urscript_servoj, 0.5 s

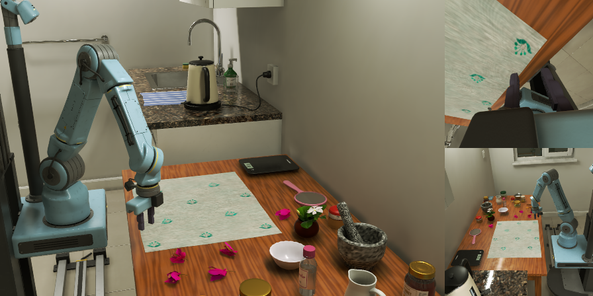R joints 31 21 -19 129 3 37 -25, 318 -271 71, -1 1 -100, -70 -72 0, 34. Torso joints 394. Base. Camera 241 -1554 739, 22 92 -33, 97 -23 -1
servoj([0.5344, 0.3731, -0.3298, 2.2495, 0.0557, 0.6495, -0.4314])
rq_move(135)
set_torso([0.394])
set_base([0.000, 0.000, 0.0000])

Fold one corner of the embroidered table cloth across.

servoj([0.6367, 0.4695, -0.2975, 2.1881, 0.1059, 0.6078, -0.5199])
